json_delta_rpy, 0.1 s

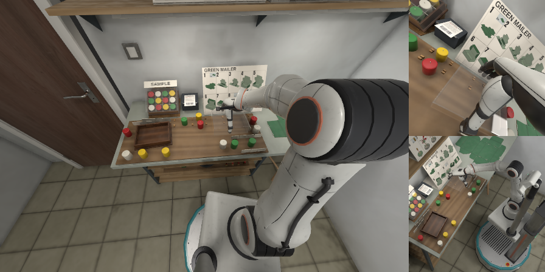R 618 137 73, 0 1 -100, 96 27 0, 136, tips 21 -26 168, 30 157 172, 6 153 175, -18 153 171, -40 148 145. Camera 15 170 697, 58 10 -81, 18 -98 0

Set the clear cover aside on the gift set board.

{"arm": {"position": {"x": -4.5, "y": 4.5, "z": 18.3}, "thumb": {"thumb_x": -1.2, "thumb_y": -0.4, "thumb_z": 0.0}, "middle": {"middle_x": 0.0, "middle_y": -0.9, "middle_z": 0.2}}}
